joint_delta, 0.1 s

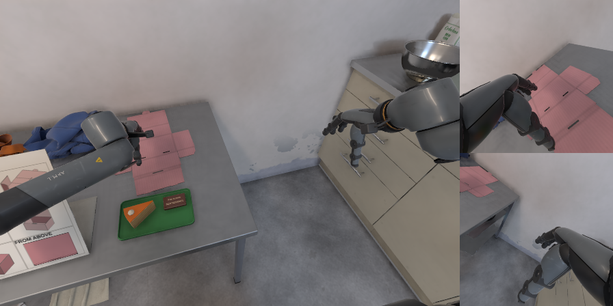R joints 0 146 -36 133 32 -1 99, 466 -387 1022, 0 0 -100, 100 0 0, 96, tips 17 -13 122, 29 106 123, 6 107 125, -18 107 121. L joints 50 53 -61 98 29 -61 69, 680 168 923, 12 0 -99, -99 -5 -12, 96, tips 17 13 122, 29 -106 123, 6 -107 125, -18 -107 121. Torso joints 669. Base. Camera 128 -17 1424, 67 -14 -73, -21 -98 0

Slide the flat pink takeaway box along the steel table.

R500503500500501502501500 L499501497500542467546500t500500500m500500500r500500500 T499 B500500500
